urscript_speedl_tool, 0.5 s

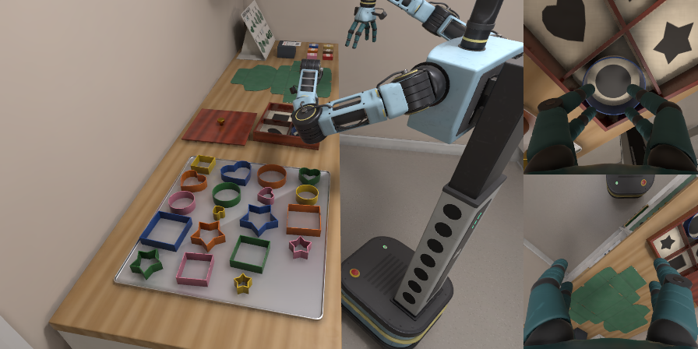R 415 428 1422, 0 100 0, -78 0 -63, 112, tips 19 -66 131, 19 66 131, -19 66 131, -19 -66 131. L 169 658 1142, 0 100 0, 77 0 63, 42, tips 19 29 131, 19 -29 131, -19 -29 131, -19 29 131. Base. Camera 1589, 0 63 78, 100 0 0

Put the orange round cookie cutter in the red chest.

speedl(in_tool([0.000, 0.000, 0.000, 0.00, 0.00, 0.00]), a=5) # right
rq_move(0) # right
set_thumb([0.000, 0.000, 0.000]) # right
set_index([0.000, 0.000, 0.000]) # right
set_middle([0.000, 0.000, 0.000]) # right
set_ring([0.000, 0.000, 0.000]) # right
speedl(in_tool([-0.064, -0.153, -0.004, 0.00, 0.00, 0.00]), a=5) # left
rq_move(159) # left
set_thumb([0.000, 0.000, 0.000]) # left
set_index([0.000, 0.000, 0.000]) # left
set_middle([0.000, 0.000, 0.000]) # left
set_ring([0.000, 0.000, 0.000]) # left
set_base([0.000, 0.000, 0.000])
